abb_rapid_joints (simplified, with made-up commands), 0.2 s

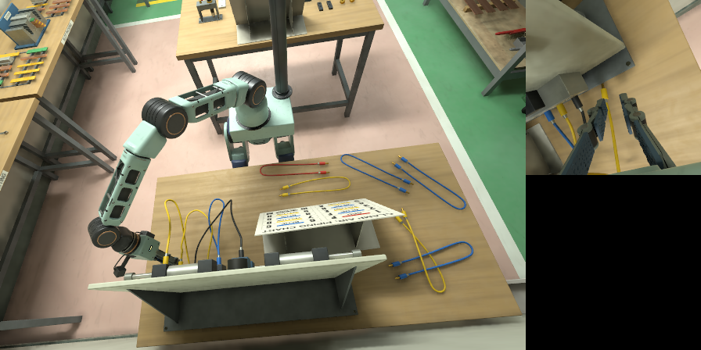R joints 42 57 5 59 17 67 -33, 582 -334 80, 19 28 -94, -20 -93 -32, 26. Torso joints 369. Base. Camera 737 75 967, -46 -6 -89, 8 99 -11
MoveAbsJ [41.9,56.6,4.5,59.2,17.4,67.3,-32.9], v10, fine, tool0;
g_MoveTo 25.8;
Set_torso [369.3];
Set_base [0.0,0.0,0.0];

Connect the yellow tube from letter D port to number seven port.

MoveAbsJ [42.8,56.7,6.4,62.7,19.5,64.0,-34.7], v150, fine, tool0;
Set_base [0.1,0.0,0.0];
